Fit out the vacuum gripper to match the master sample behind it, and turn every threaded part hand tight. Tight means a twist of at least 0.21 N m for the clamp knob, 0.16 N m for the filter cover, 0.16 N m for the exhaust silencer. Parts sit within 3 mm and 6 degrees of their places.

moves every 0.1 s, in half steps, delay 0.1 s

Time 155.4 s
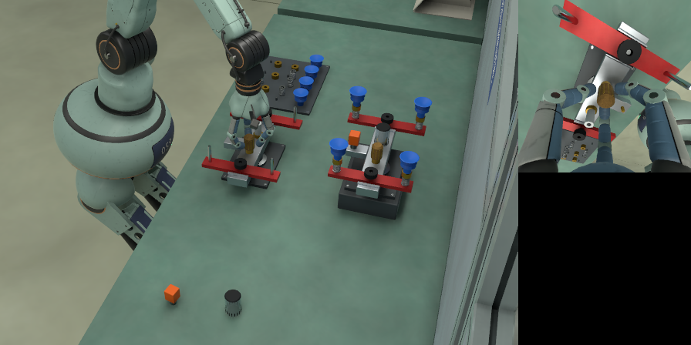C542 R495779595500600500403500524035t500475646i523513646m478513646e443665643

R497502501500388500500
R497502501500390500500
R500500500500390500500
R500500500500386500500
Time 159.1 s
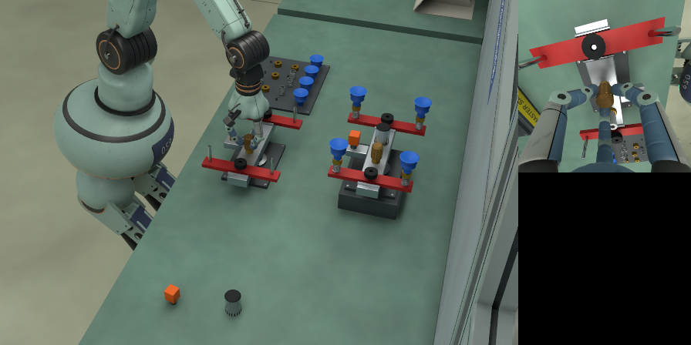C542 R494779595500600500454500589022t500481647i517510648m483511647e443665643

R500500500500596500500t500518491i476487485m521486487
R500500500500610500500t500519490i475486484m522486486
R500500500500614500500t500521489i473485482m524485484
R500498500500614500500t500523487i471484479m526483481
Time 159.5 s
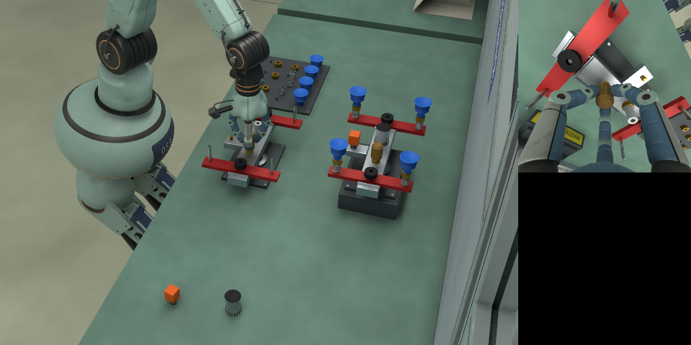C542 R494780595500600500524500597019t500483646i516509647m485510646e444665643

R500498500500616500500t500524486i470483478m527482480
R500500500500614500500
R500500500500612500500
R500498500500616500500
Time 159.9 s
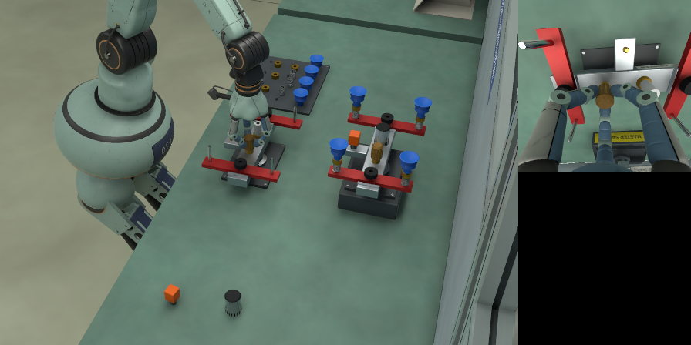C542 R494780595500600500585500553019t500483646i515509647m485510646e444665643

R500498500500614500500
R500498500500616500500
R500498500500614500500
R500498500500614500500
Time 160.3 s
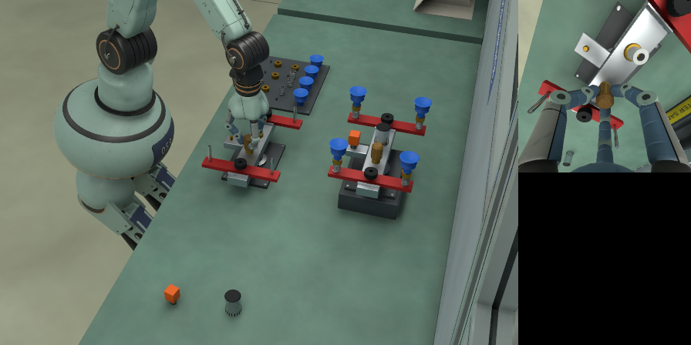C542 R494780595500600500595500469019t500483646i515509647m485510646e444665643

R500500500498612499500
R500500500498616499500
R500498500500614500500
R500500500500614500500
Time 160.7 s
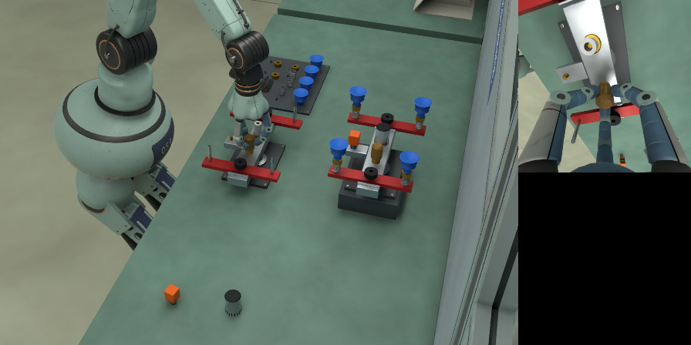C542 R494780595500600500526500403019t500483646i515509646m485510646e443665643

R500500500500614500500
R500498500500614500500
R498498499500612500500
R498498499500616500500
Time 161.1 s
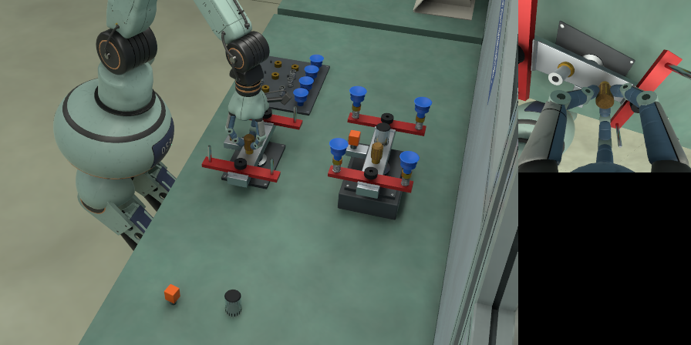C542 R494780595500600500453500412019t500483646i515509646m485510646e444665643

R500498500500616500500
R500498500500614500500
R500498500500614500500
R499500502500614500500
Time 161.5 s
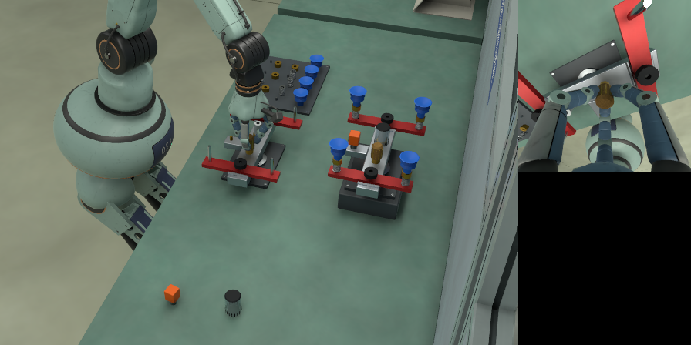C542 R494780595500600500400500491019t500483646i515509646m485510646e444665643

R499500502500608500500
R499498502500566500500
R499498502500522500500
hold
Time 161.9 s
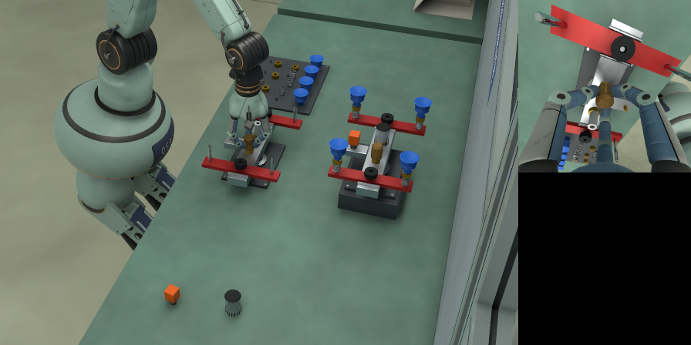C542 R494780595500600500414500551019t500483646i515509646m485510646e443665643

hold
R499500502500498500500t500518490i476487485m521485486
R500500500500496500500t500506497i491495496m508495496
R500498500500496500500t500499500i501500500m499501500
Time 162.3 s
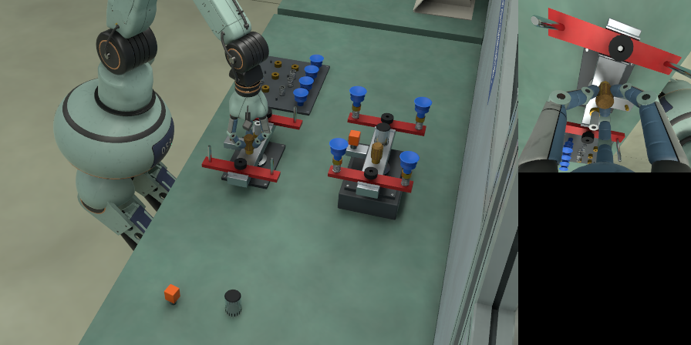C542 R494780595500600500414500550020t500482646i516509647m484509646e443665643

R500498500500490500500t500497500i503502500m498502500
R500500500500472500500t500496500i504502500m496503500
R500500500500450500500t500493500i506504500m494504500
R500500500500422500500i505503500m495502500
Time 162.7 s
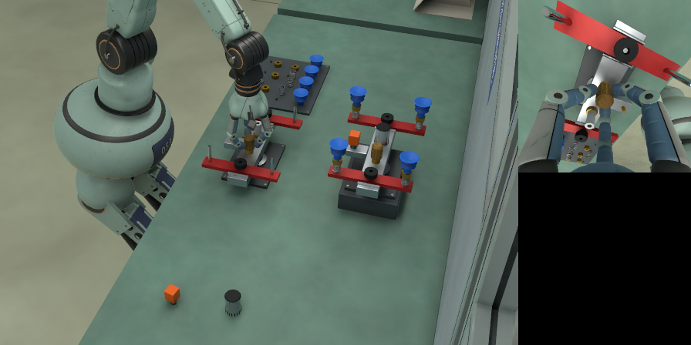C542 R494780595500600500405500531029t500477647i520511647m481512646e443665643

R500500500500400500500t500497500i503502500
R500500500500390500500m499500500
R500500500500390500500
R500500500500388500500
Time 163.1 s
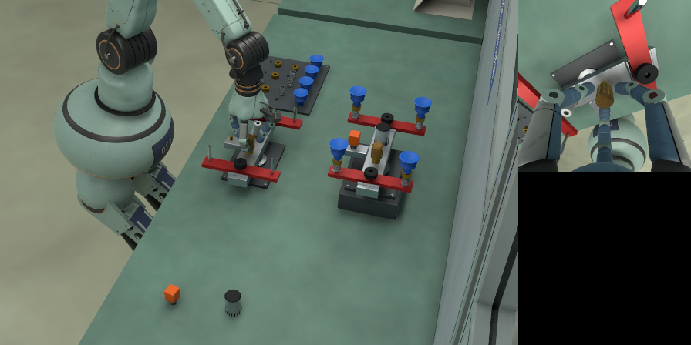C542 R494780595500600500412500452036t500474647i522513647m478513646e443665643

R500500500500388500500
R500500500500390500500
R500500500500388500500
R500500500500388500500
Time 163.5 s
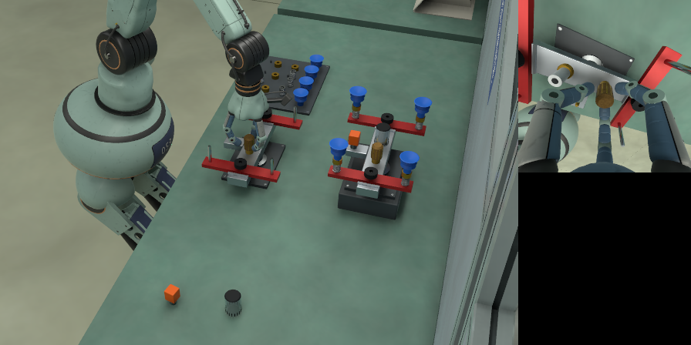C542 R494780595500600500479500402036t500474647i522513647m478513646e443665643

R500500500500390500500
R500500500500388500500
R500500500500386500500
R500500500500388500500
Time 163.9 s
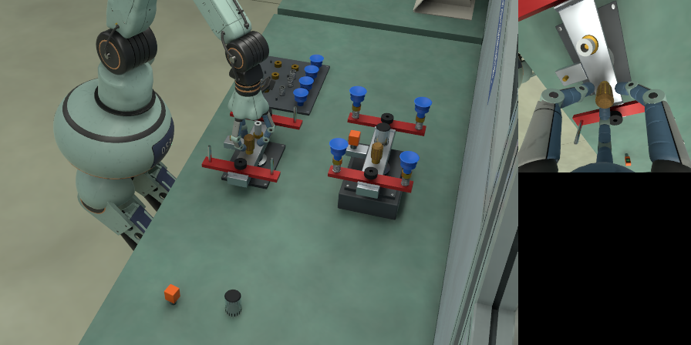C542 R494780595500600500560500420036t500474647i522513647m478513646e443665643

R500500500500388500500
R500500500500390500500
R500500500500390500500
R500500500499388502500
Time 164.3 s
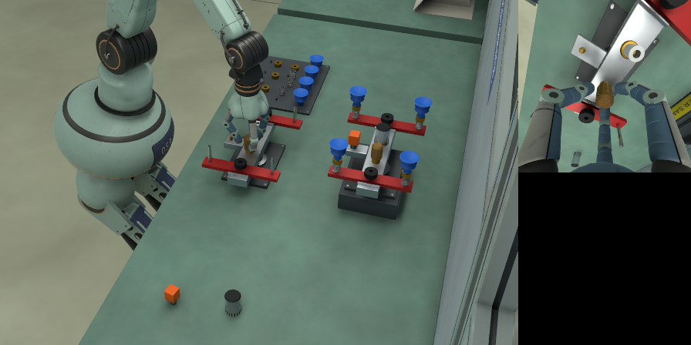C542 R494780595501600500600499492036t500474647i522513647m478513646e443665643

R500500500499386502500
R500500500500386500500
R500500500500390500500
R500500500500388500500
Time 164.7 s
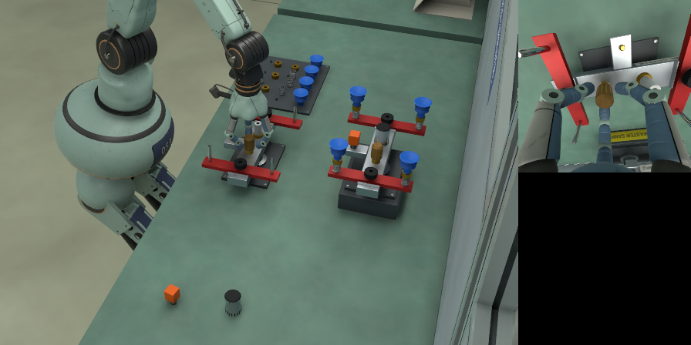C542 R494780595500600500571500570036t500474647i522513647m478513646e443665643

R500500500500386500500
R500500500500390500500
R500500500500388500500
R500500500500388500500
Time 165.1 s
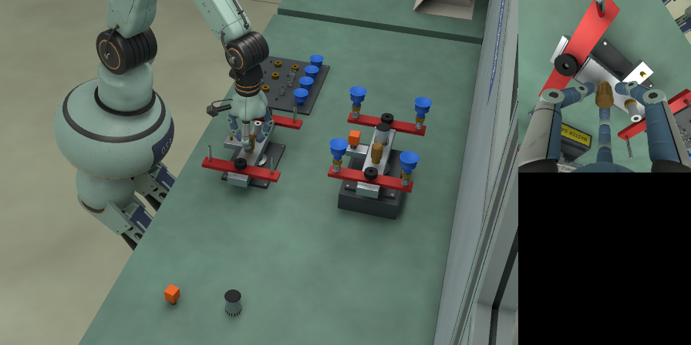C542 R494780595500600500493500600036t500474647i522513647m478513646e443665643

R500500500500396500500
R500500500500436500500
R500500500498478499500
hold
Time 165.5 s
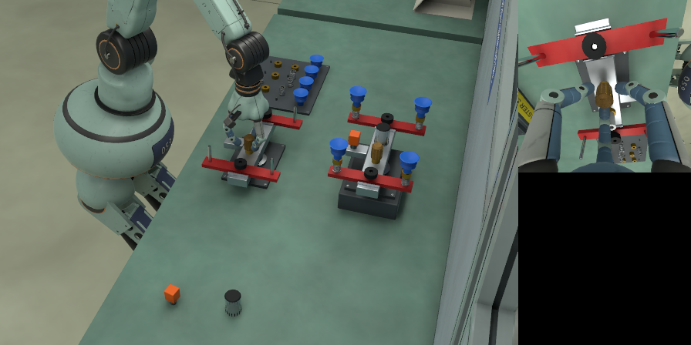C542 R494780595500600500445500584036t500474647i522513647m478513646e443665643

R500500500
Rt500505500i495497500m504498500
hold
R500500500500502500500t500505500i495497500m504498500
Rt500505500i495497500m504497500
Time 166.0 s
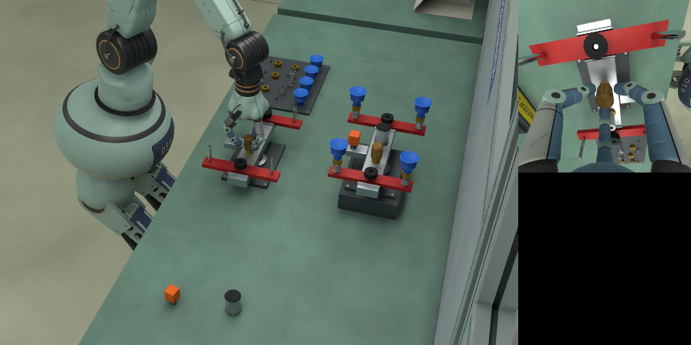C542 R494780595500600499446501584029t500478647i520512647m480512647e443665643

R500500500500502500500t500505500i495497500m504497500
R500500500500504500500t500503500i497498500m504497500
R500500500500506500500t500504498i494496497m505497498
R500500500502514501500t500514493i482489489m516491490
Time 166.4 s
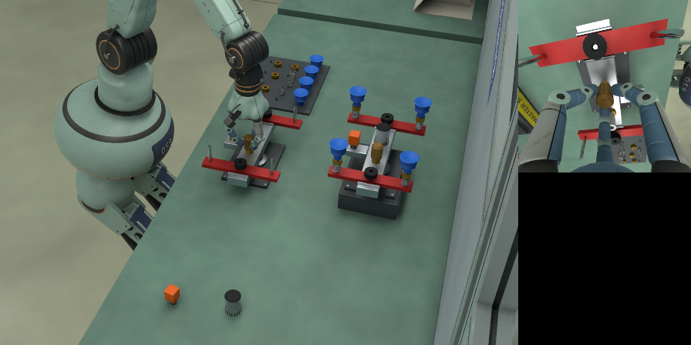C542 R494780595500600499448501585022t500481647i517510648m483510647e443665643

R500500500502530501500t500522488i473484481m525485482
R500500500500564500500t500518491i477488486m521488487
R500498500498596499500m520488488
R500498500500612500500t500518491i476488485m521487487
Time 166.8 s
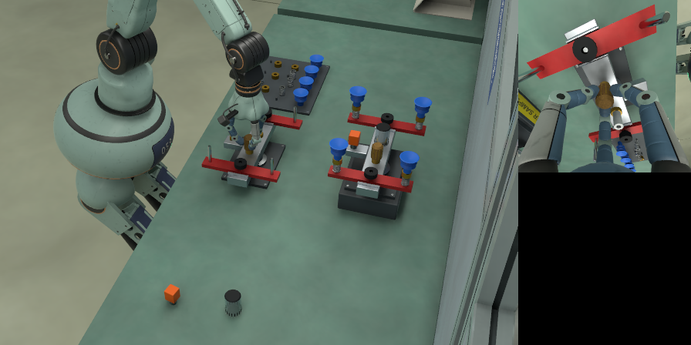C542 R494780595500600500472500596019t500482646i516508647m485510646e444665643

R500498500500614500500t500520489i473486482m523485484
R500498500500616500500t500522487i471485479m526483481
R502498501500614500500t500523487i470484478m527483480
R502498501500612500500
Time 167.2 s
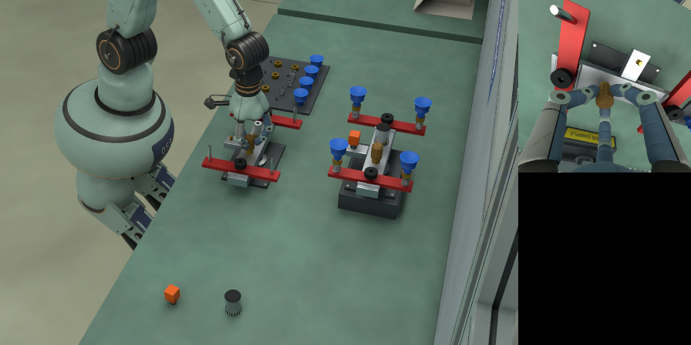C542 R494780595500600500564500577019t500483646i515508646m485510646e444665643

R500498500500614500500
R500498500500614500500
R500498500500614500500
R501498498501616498500
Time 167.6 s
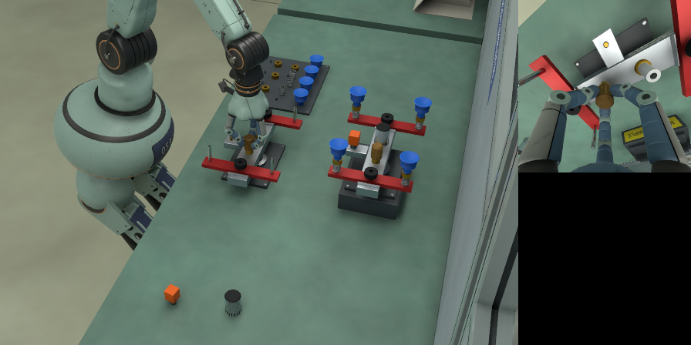C542 R494780595500600500600500500019t500483646i515508646m485510646e444665643

R501498498501614498500
R501498498500612500500
R501498498500614500500
R500498500500616500500
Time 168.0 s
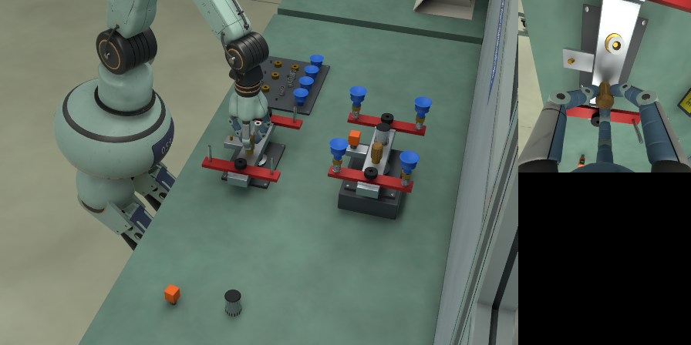C542 R494780595500600500565500424019t500483646i515508646m485509646e444665643

R500498500500614500500
R501500498500616500500i469485479m527482480
R501498498500616500500
R500498500500614500500
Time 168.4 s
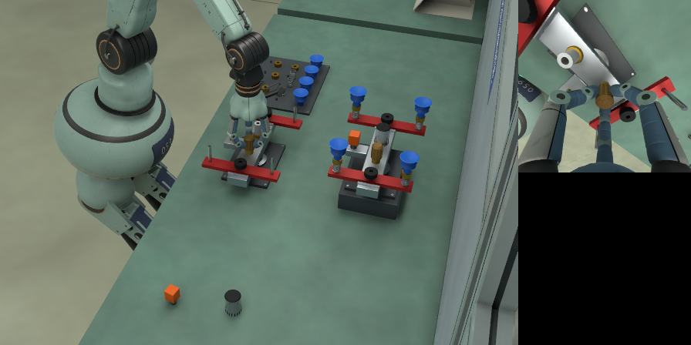C542 R494780595500600500483500402019t500483646i515508646m484509646e444665643

R498500499500616500500
R498498499500614500500
R500498500500614500500
R500500500500614500500
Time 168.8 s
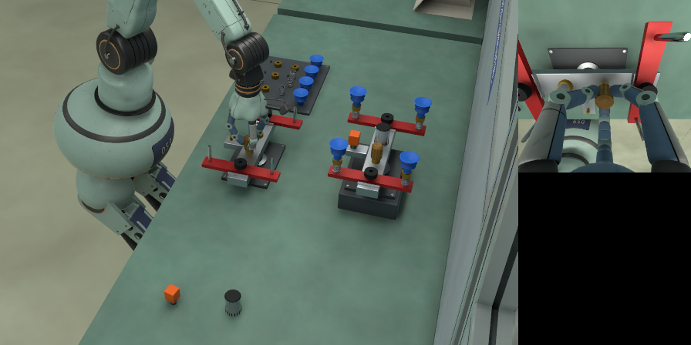C542 R494780595500600500413500450019t500483646i515509646m484509646e444665643

R499500502500616500500
R499500502500616500500
R500498500500606500500
R500498500500566500500
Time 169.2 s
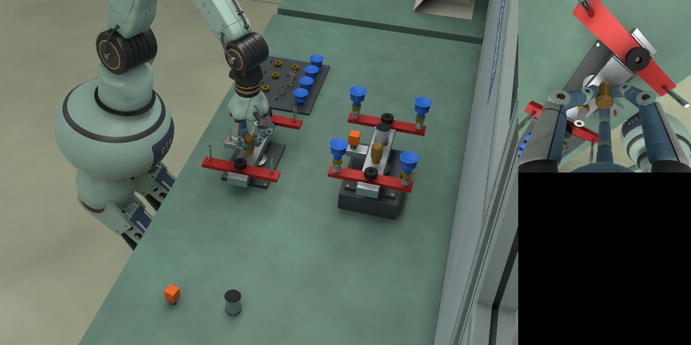C542 R494780595501600500406501535019t500483646i515509646m484509646e444665643

hold
R500498500500504500500t500521489i473487482m525484483
Rt500516492i478490487m519487488
hold
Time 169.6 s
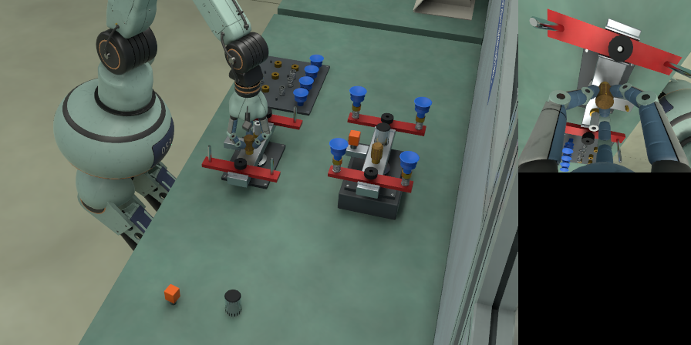C542 R494780595500600500415501552019t500483646i515509646m484509646e444665643

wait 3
R501498503
hold
Rt500518491i476489486m521486486
Rt500520489i474487483m524485483
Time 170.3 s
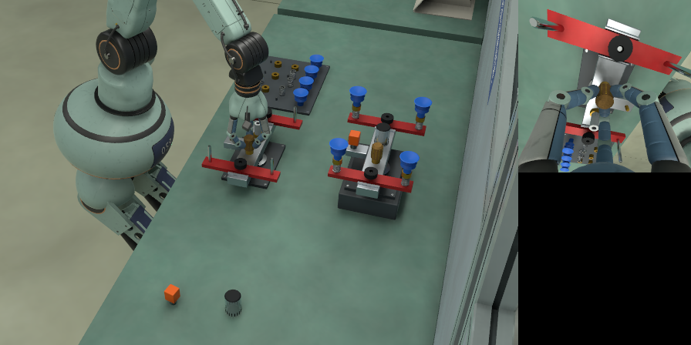C542 R494780595500600500415501552019t500483646i515509646m484509646e443665643

Rt500522488i471486480m527483481
Rt500512495i484492492m514491492
R499498502500498500500t500499500i500500501m500500501
R499498502500496500500t500498500i502501500m498501500
R502498501500494500500t500496500i503502500m497502500
R502500501500482500500t500494499i506504499m494504499
R500500500500464500500t500494500i506504499
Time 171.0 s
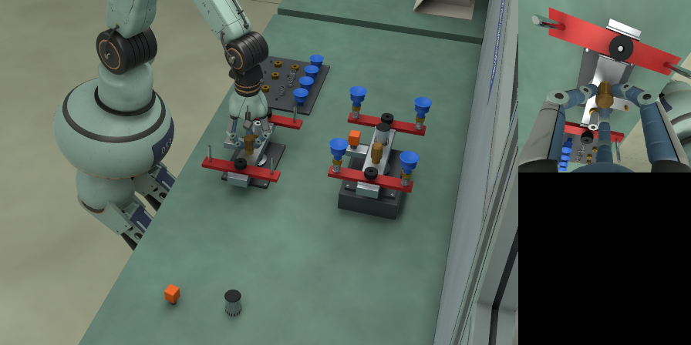C542 R494780595500600500412501548026t500479646i518511647m481510646e443665643

R500500500500438500500t500496500m497502500
R500500500500410500500i502501500
R500500500500394500500
R500500500500390500500
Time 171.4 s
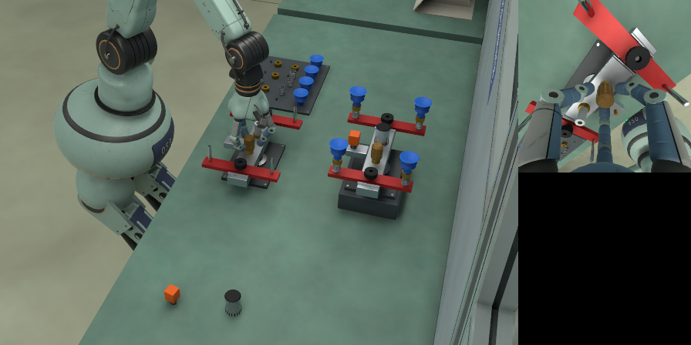C542 R494780595500600500400500495036t500474646i523514646m477513646e443665643

R500500500500388500500
R500500500500388500500
R500500500500386500500
R500500500500386500500
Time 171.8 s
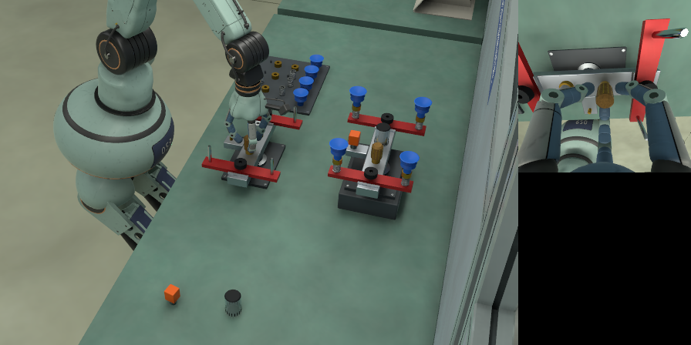C542 R494780595500600500439500421036t500474646i523514647m478513646e443665643

R500500500500388500500
R500500500500388500500
R500500500500388500500
R500500500500390500500
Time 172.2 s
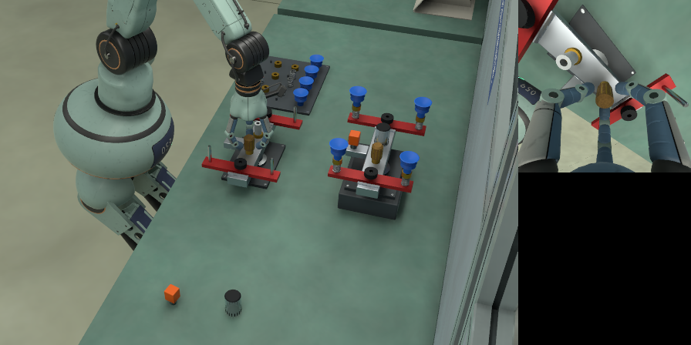C542 R494780595500600500520500402036t500474646i523514647m478513646e443665643

R500500500500388500500
R500500500500388500500
R500500500500388500500
R500500500500388500500
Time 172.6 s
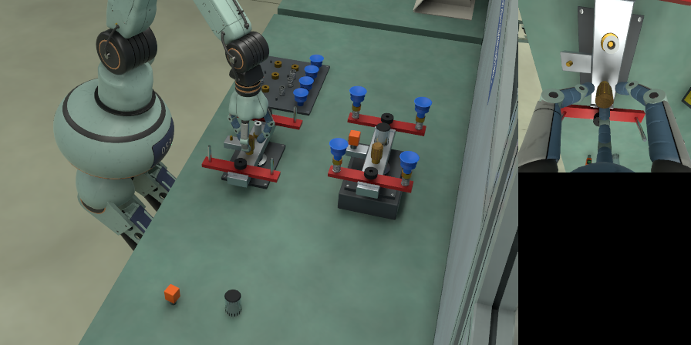C542 R494780595500600500587500451036t500474646i523514647m478513646e443665643

R500500500500388500500
R500500500500388500500
R500500500500388500500
R500500500498388499500
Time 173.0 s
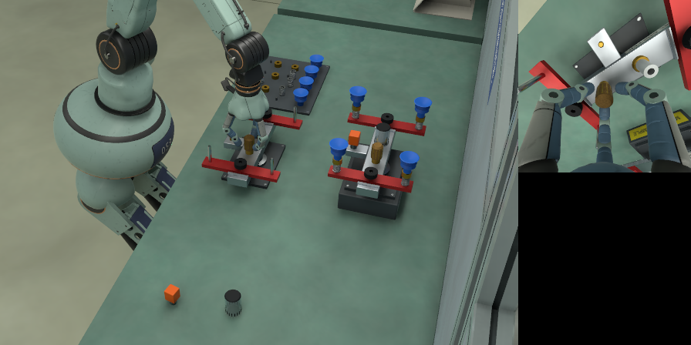C542 R494780596500600501594500534036t500474646i523514647m478513646e444665643

R500500500498386499500
R500500500499390502500
R500500500499388502500
R500500500500388500500
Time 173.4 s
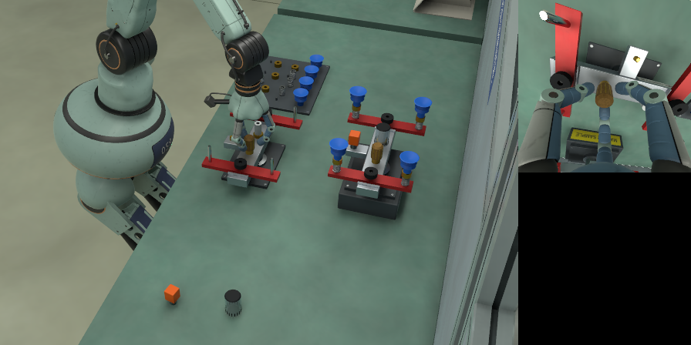C542 R494780595500600500536500593036t500474646i523514647m478513646e444665643

R500500500500386500500
R500500500500388500500
R500500500500416500500
R500500500500460500500
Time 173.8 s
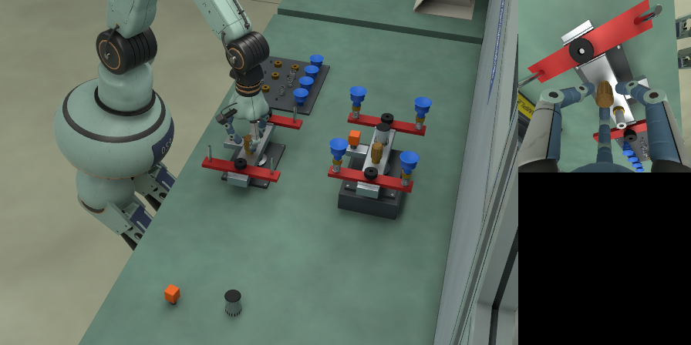C542 R494780595500600500461500592036t500474646i523514647m478513646e444665643

hold
hold
hold
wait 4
Rt500505500i496497500m503498500
